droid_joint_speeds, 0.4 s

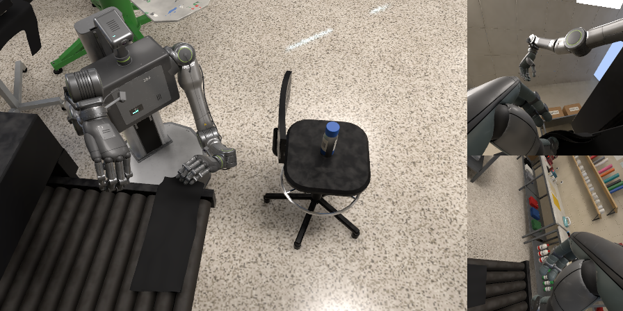R joints 119 29 31 0 -105 -20, 771 -318 1330, 14 -41 -90, 99 12 10, 35, tips 17 29 148, 25 83 149, 4 83 149, -15 84 145, -32 86 130. L joints 36 -7 95 101 -56 -55, 626 -101 913, 10 -99 -11, -11 10 -99, 27, tips 18 -33 148, 25 -78 149, 5 -79 149, -15 -77 144, -33 -79 130. Torso joints 459. Camera 1396 -335 2145, -48 30 -82, 61 79 -7

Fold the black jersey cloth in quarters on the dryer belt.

[0.00, 0.00, 0.00, 0.00, 0.00, 0.00, 0.69, 0.000, 0.000, 0.000, 0.000, 0.000, 0.000, 0.000, 0.000, 0.000, 0.000, 0.000, 0.000, 0.000, 0.000, 0.000, 0.00, 0.00, -0.01, 0.00, 0.00, -0.01, 0.86, 0.000, -0.009, 0.000, 0.000, 0.016, 0.000, 0.000, 0.014, 0.000, 0.000, 0.010, 0.000, 0.000, 0.011, 0.000, 0.000]
